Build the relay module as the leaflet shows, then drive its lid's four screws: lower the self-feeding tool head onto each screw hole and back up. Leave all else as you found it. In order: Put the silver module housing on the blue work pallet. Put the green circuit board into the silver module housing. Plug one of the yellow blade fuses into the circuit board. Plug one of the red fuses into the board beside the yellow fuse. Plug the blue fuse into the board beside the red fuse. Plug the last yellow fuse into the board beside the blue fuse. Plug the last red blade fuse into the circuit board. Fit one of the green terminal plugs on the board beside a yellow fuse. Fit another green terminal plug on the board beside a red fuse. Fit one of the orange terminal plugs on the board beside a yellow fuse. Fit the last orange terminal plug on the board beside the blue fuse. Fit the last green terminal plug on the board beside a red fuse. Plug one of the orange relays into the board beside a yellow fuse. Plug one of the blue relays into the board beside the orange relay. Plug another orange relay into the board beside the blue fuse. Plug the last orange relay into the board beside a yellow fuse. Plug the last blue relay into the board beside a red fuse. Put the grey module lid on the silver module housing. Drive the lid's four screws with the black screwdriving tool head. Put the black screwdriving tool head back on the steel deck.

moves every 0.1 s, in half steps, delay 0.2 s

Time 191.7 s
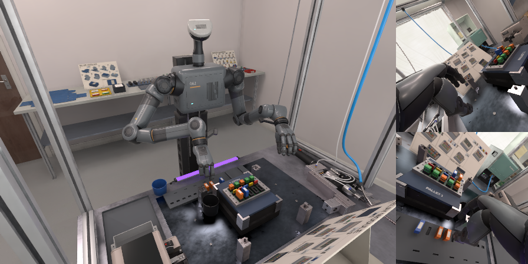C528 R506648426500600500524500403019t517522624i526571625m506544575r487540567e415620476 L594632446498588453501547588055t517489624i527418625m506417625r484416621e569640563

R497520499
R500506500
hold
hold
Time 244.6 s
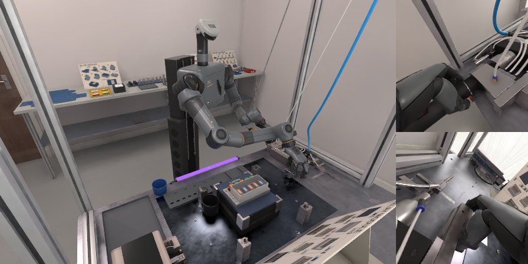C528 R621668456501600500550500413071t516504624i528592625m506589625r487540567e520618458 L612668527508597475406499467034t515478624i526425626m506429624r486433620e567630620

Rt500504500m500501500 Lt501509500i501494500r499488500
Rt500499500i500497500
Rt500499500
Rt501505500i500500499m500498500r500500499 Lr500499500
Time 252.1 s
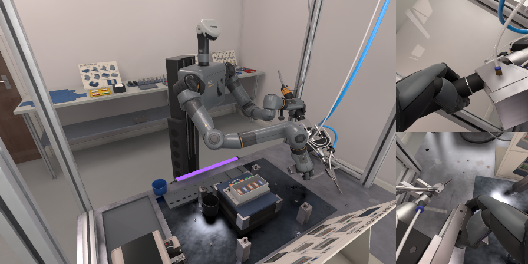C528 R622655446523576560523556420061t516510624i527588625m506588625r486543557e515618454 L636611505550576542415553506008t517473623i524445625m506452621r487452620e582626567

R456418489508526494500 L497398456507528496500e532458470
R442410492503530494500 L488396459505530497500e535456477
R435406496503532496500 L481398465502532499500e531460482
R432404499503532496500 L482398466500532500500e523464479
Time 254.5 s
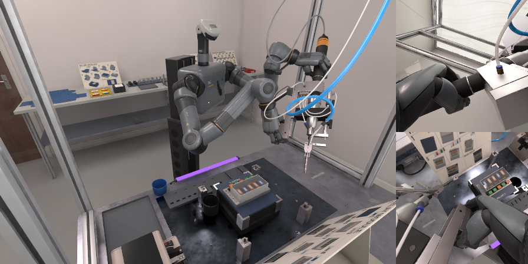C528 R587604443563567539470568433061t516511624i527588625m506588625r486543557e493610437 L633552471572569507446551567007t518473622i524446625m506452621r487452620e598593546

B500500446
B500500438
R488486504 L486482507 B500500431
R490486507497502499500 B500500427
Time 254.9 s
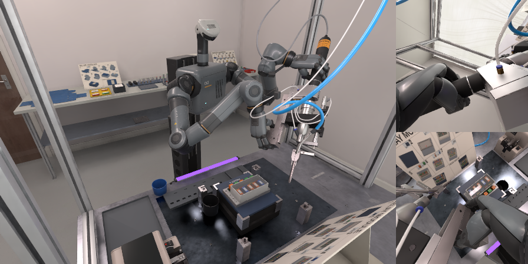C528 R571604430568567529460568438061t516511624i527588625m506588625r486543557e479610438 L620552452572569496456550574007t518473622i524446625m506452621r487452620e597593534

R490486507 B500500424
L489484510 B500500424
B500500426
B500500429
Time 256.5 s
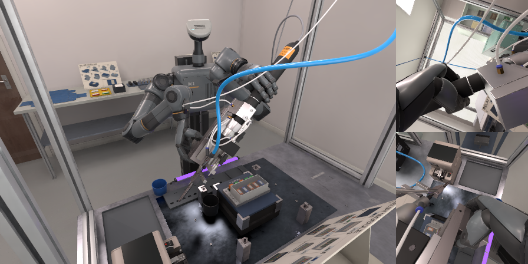C528 R499604409574567491434568467061t516511624i527588625m506588625r486543557e421610463 L552551402561569460499551586007t518473622i524446625m506453621r487452620e571593483

hold
hold
R498490510500500500500 L496484513498500501500
hold
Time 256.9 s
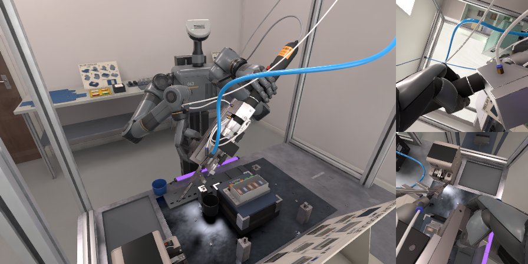C528 R498604409574567491434568467061t516511624i527588625m506588625r486543557e421610463 L552551402561569460499551586007t518473622i524446625m506453621r487452620e571593483

hold
hold
hold
hold
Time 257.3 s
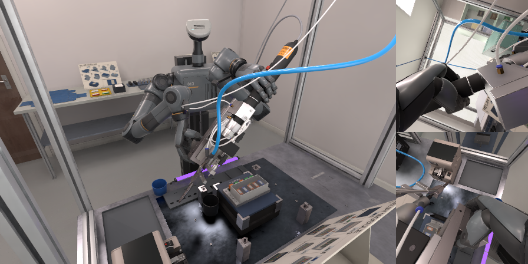C528 R498604409574566492435568467061t516511624i527588625m506588625r486543557e421610464 L552551402561568460500551586007t518472622i524446625m506453621r487452620e571593483

hold
hold
hold
hold
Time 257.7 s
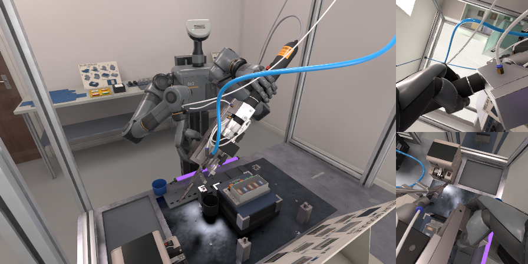C528 R498604409574567492435568467061t516511624i527588625m506588625r486543557e421610464 L552551402561568460500551586007t518473622i524446625m506453621r487452620e571593483

hold
hold
hold
hold
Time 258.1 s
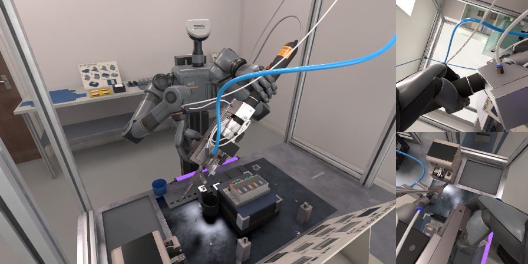C528 R498604409574567492435568467061t516511624i527588625m506588625r486543557e421610464 L552551402561568460500551586007t518473622i524446625m506453621r487452620e571593483

R498486510499502498500e495496498 L492478511502500499500
R503484510501500493500e492492497 L489468508504500495500
R508482511505500488500e489488497 L483458502506500490500
R511480512510500484500e487484496 L477452499510500484500e495446482
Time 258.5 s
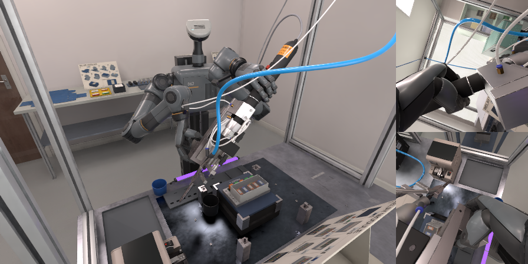C528 R499604409575565492436570467061t516511624i527589625m506588625r486543557e421610464 L551550402562568461500550587007t518473622i524446625m506453621r487452620e571592482

R516478514513498477500e486486498 L470444495512498480500e496428479
R523478517516498474500e487490500 L467440493515498476500e483424480
R525478521516498474500t503529494i499484499m500483496e490496503 L462442488516500474500e468430483
R525480521516498471500e499508507 L458448488517500473500e460436487
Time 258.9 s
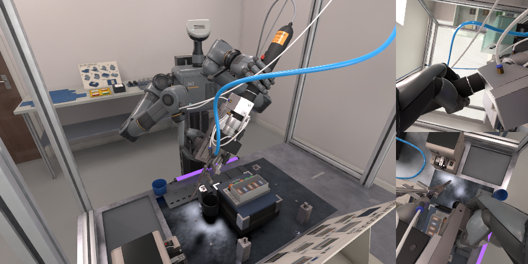C528 R504602411584554499448581474061t516512624i527589625m506589625r486543557e418608463 L548542399572561467506541591007t518472622i524445625m506453621r487452620e569581479

R525482521516498471500e503506505 L455454487517498473500e454440490
R524484524516496471500e515528515 L453462488515498472500e452446494
R522486525516496469500t503526495i498481500m500480497r500500499 L453468488515500472500
R523488526515498472500 L452476491514500475500
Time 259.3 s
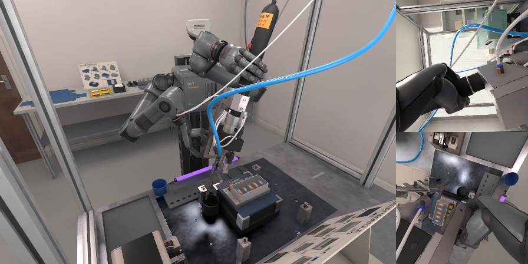C528 R510600414594534507468594486061t516514624i528591624m506591625r486543557e417609465 L540534393585547476512526596006t518472622i524445625m506453621r487452620e561566475

R519488524510498477500 L460482496511498478500
R516488521508498480500 L464486501509498482500
R512490519506498486500 L473490505507500487500
R508490516503500492500 L481490508505500493500
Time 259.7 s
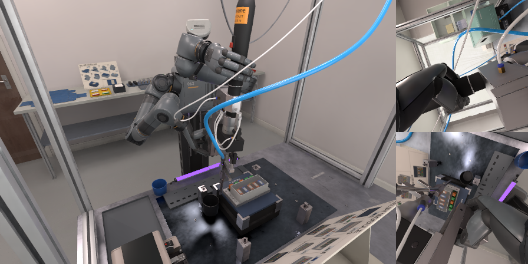C528 R515599417598512512488599496061t516514623i528592624m506591625r486543556e421617470 L532531389593532482515513598005t518471622i524446625m506453621r487452620e550558475

R502490512500500496500 L491490509
R501488511
hold
hold
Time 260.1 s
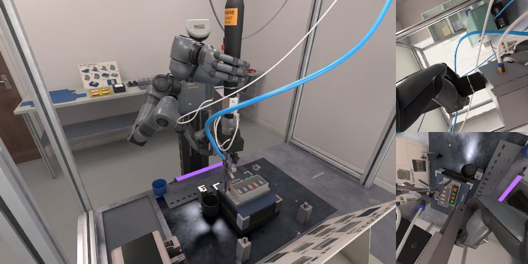C528 R516599418599505513495600500061t516514623i528592624m506591625r486543556e422620473 L529531388595526483516508598005t518471622i524445625m506453621r487452620e545555476

hold
hold
L496488513
hold
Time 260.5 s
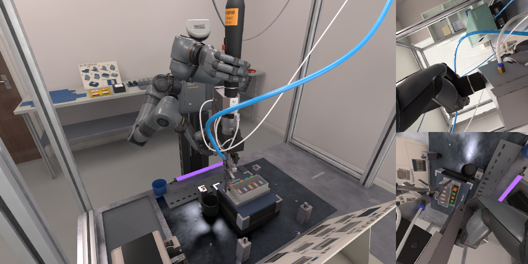C528 R516599418599505513495600500061t516514623i528592624m506591625r486543556e422620473 L529531388595526483516508598005t518471622i524445625m506453621r487452620e545556476

hold
hold
hold
hold
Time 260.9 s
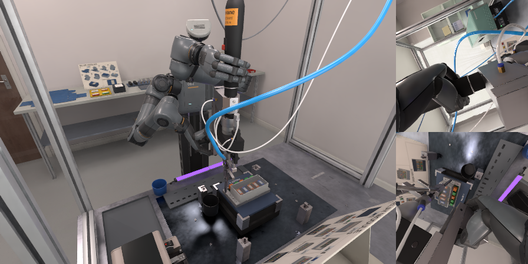C528 R516599418599505513495600500061t516514623i528592624m506591625r486543556e422620473 L529531388595526483516508598005t518471622i524445625m506453621r487452620e545556476

hold
hold
hold
hold
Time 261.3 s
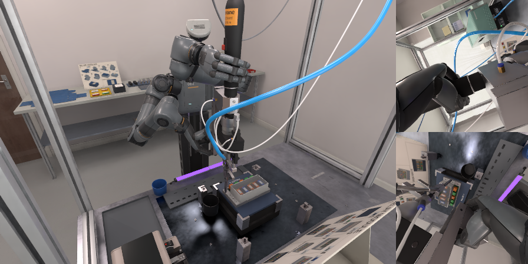C528 R516599418599505513495600500061t516514623i528592624m506591625r486543556e422620473 L529531388595526483516508598005t518471622i524445625m506453621r487452620e545556476

hold
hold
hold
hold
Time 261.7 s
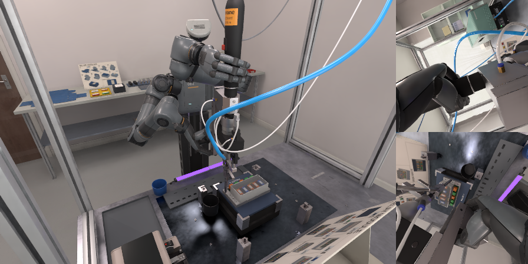C528 R516599418599505513495600500061t516514623i528592624m506591625r486543556e422620473 L529531388595526483516508598005t518471622i524445625m506453621r487452620e545556476

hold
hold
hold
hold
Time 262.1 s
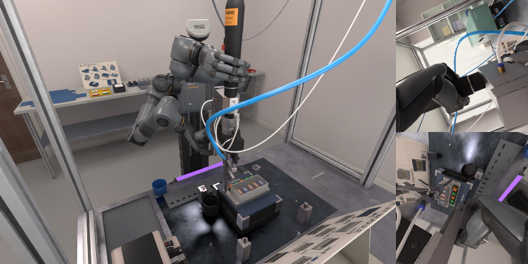C528 R516599418599505513495600500061t516514623i528592624m506591625r486543556e422620473 L529531388595526483516508598005t518471622i524445625m506453621r487452620e545556476

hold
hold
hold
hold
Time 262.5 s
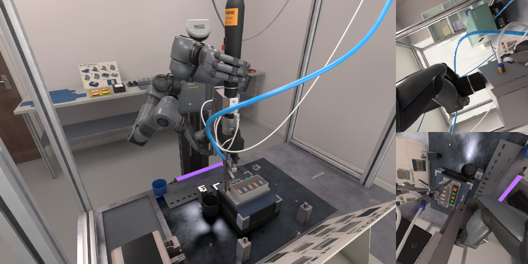C528 R516599418599505513495600500061t516514623i528592624m506591625r486543556e422620473 L529531388595526483516508598005t518471622i524445625m506453621r487452620e545556476

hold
R507494514496500502500 L507492521497500504500
R517498520495500503500 L518496529496502505500
R523502522 L524502533
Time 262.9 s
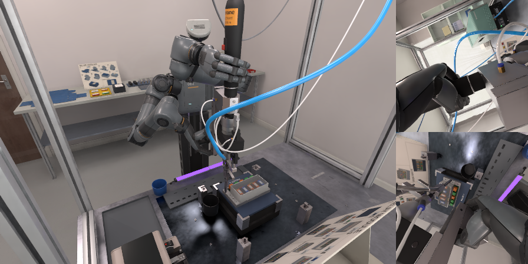C528 R517599419599505513495600500061t516514623i528592624m506591625r486543556e422620473 L529531388595526483516508598005t518471622i524445625m506453621r487452620e545556476

R522504520496502502500 L523504531496500505500
R514506518 L510506524
R504502512496500500500 L500502518
R497500508 L494500514
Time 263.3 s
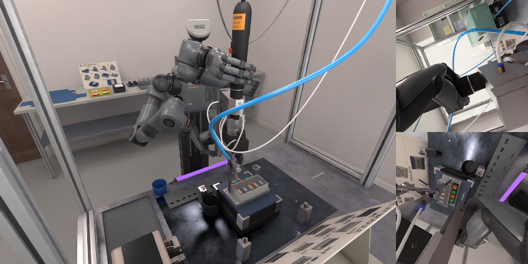C528 R521602421599507512493600498061t516514623i528592624m506592625r486543556e423622474 L535534392594527481517510598005t518471622i524446625m506453621r487452620e553561475

R497496508 L493498513
R499496507 L495498512
R500498509 L498496513
L498494513
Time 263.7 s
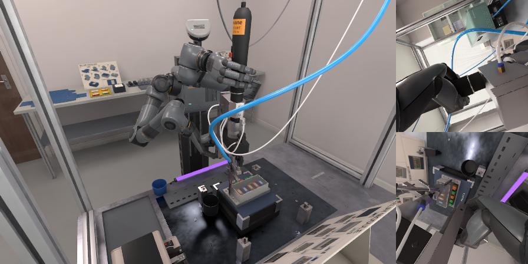C528 R522605421599506512494600498061t516514623i528592624m506592625r486543556e423623475 L534537392595527481517510598005t518471622i524445625m506453621r487452620e555563475

hold
hold
hold
hold
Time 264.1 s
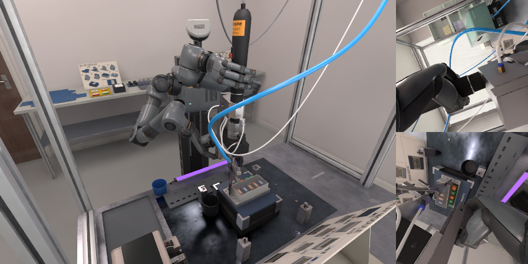C528 R522606422599506512494600497061t516514623i528592624m506592625r486543556e423623476 L534537393594527481517510598005t518471622i524446625m506453621r487452620e555564475

hold
hold
R499484507 L497484511
R499480507 L497480511
R499484507 L498486513
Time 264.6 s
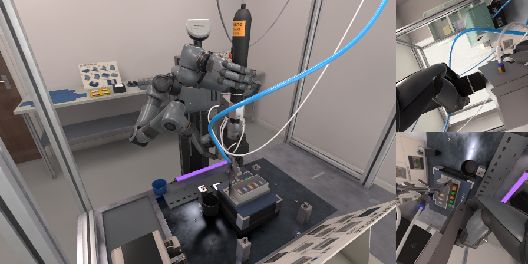C528 R522606422599507512494600497061t517514623i528592624m506592625r486543556e423623476 L535537393594527481517510598005t518471622i524446625m506453621r487452620e555564475

R499492507 L498492513
L498494513
R499490507
hold
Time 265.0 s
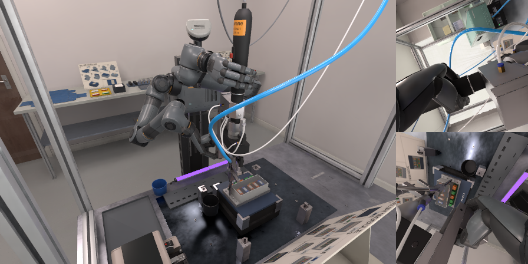C528 R522605422599506512494600498061t516514623i528592624m506592625r486543556e423623475 L535537392594527481517510598005t518471622i524446625m506453621r487452620e555563475

hold
R501486506 L496486509
R501482506 L498484510
R501486506 L497488511
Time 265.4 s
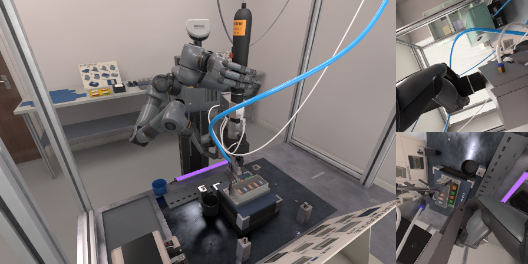C528 R522605422599507512494600498061t516514623i528592624m506592625r486543556e423623475 L535537393594527481517510598005t518471622i524446625m506453621r487452620e555564475

R499492507 L496492513
L496492513
hold
hold
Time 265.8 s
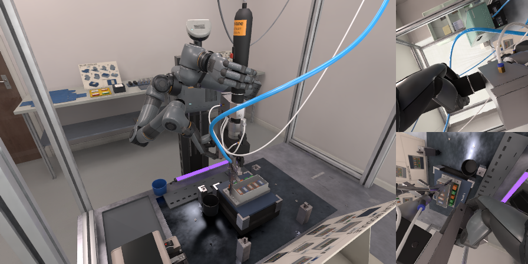C528 R522605422599506512494600498061t516514623i528592624m506592625r486543556e423623475 L535537393594527481517510598005t518471622i524446625m506453621r487452620e555564475

hold
R499498507 L497498511
R499506507 L495506512
R499512507 L495512512
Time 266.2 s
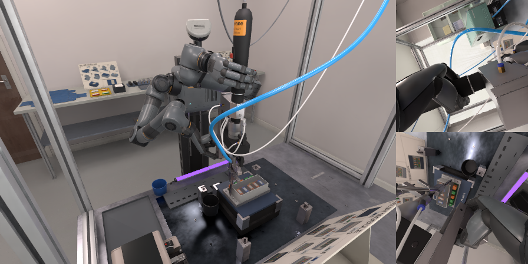C528 R522605422599506512494600498061t516514623i528592624m506592625r486543556e423623475 L535537392594527481517510598005t518471622i524446625m506453621r487452620e555564475

R499510507 L497512511
R499504507
L499498507
hold
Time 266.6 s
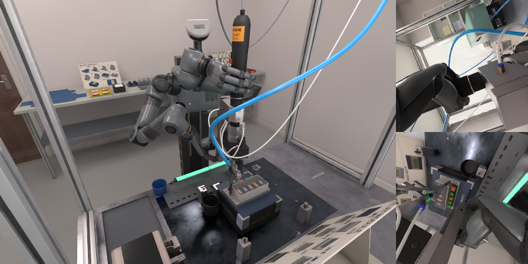C528 R522609422599506512494600497061t516514623i528592624m506591625r486543556e423624477 L535541393594527481517511598005t518471622i524446625m506453621r487452620e556566475

hold
hold
Rt502526495i499481500m500480497
hold
hold
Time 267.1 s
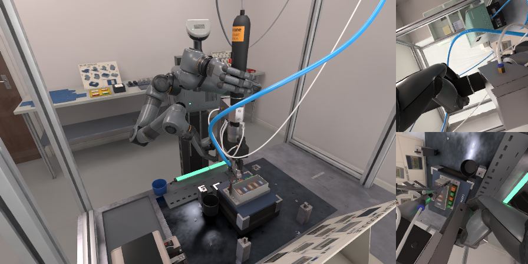C528 R522609422599506512494600497061t517514624i528592624m506591625r486543556e423624477 L535541393594527481517511598005t517471622i524446625m506453621r487452620e556566475

R500482504 L499484503
R500468504 L500470500
R498456505 L497458504
R498456505 L496456509
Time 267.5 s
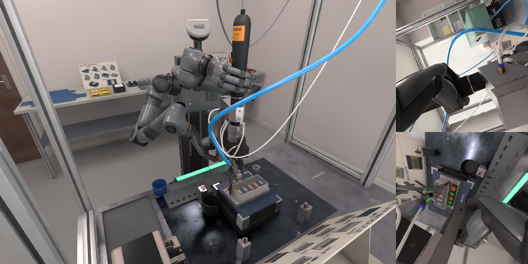C528 R522607422599506512494600497061t517514624i528592624m506591625r486543556e423623476 L535539392594528481517510598005t518471622i524446625m506453621r487452620e555565475

R503464496 L501462502
R510472485 L507470492
R515482476 L511480483
R516490474 L514488479
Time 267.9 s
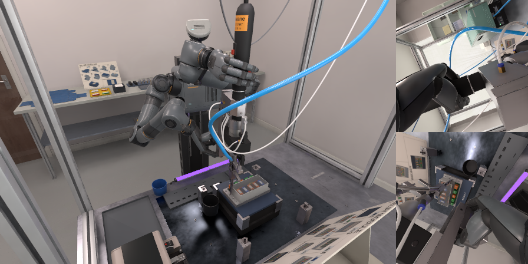C528 R523602420599506512494600498061t517514624i528593624m506592625r486543556e424622473 L536534390594527482516510598005t518471622i524446625m506453621r487452620e554562475

R512494480 L509492486
R507494492 L501492497
R501494502 L496492509496502502500
R499494507 L494492514
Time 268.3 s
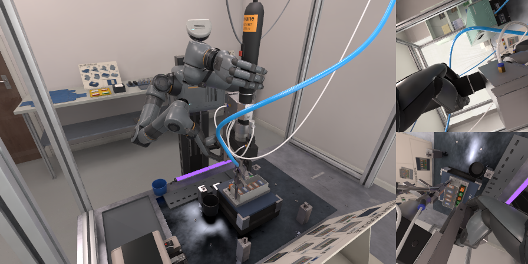C528 R526603413599507512494600498061t517515624i528593624m506592625r486543556e427619469 L540535384594527482516509598005t518470622i524446625m506453621r487452620e552560475

R500494509 L494492514t503474491i498520492r500502499
R500494509 L495492512
R497496508 L495494512
R497496508 L496496513
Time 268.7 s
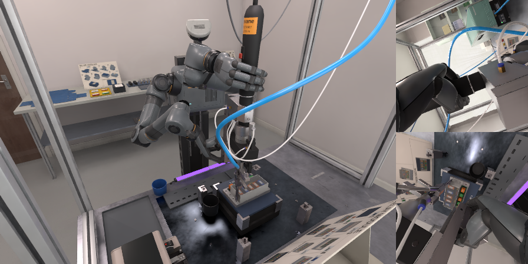C528 R527604413599506512494600498061t517515624i528593624m506592625r486543556e428620469 L539536383594527481517510598005t518470622i524445625m506453621r487452620e553561475

hold
Le503498501
hold
hold
